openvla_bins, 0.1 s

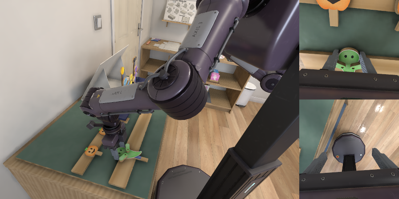R 297 -162 895, -11 82 57, 94 -10 33, 110. L -128 220 641, 9 85 52, 24 -53 81, 50. Base. Camera 1383, 11 -81 -57

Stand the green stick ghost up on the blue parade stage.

128 128 128 128 128 128 255 128 127 127 128 128 128 94 128 128 128
